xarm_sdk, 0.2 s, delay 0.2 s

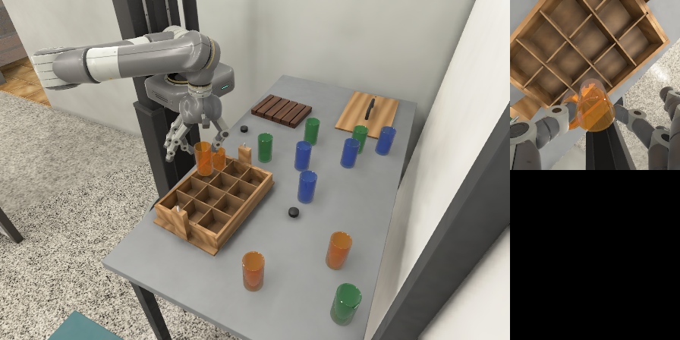R 356 -196 162, -4 -6 -100, -60 -79 7, 44, tips 0 -35 175, 30 96 176, 0 32 177, -30 100 175. Base. Camera 968 -676 741, -49 57 -66, 76 65 0
arm.set_servo_cartesian([355.7, -195.6, 162.4, 176.0, 0.0, -37.2])
arm.set_gripper_position(248)
arm.move_thumb(0.0, -35.3, 175.2)
arm.move_index(30.3, 95.7, 176.3)
arm.move_middle(0.0, 32.5, 177.2)
arm.move_ring(-30.3, 99.7, 174.6)
base.move(0.0, 0.0, 0.0)

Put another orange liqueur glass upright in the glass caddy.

arm.set_servo_cartesian([355.4, -195.9, 149.2, 175.9, 0.0, -37.2])
arm.set_gripper_position(166)
arm.move_thumb(0.0, -10.5, 167.3)
arm.move_index(30.3, 95.6, 176.3)
arm.move_middle(0.0, -3.8, 164.0)
arm.move_ring(-30.3, 99.3, 174.8)
base.move(-0.1, 0.0, 0.0)
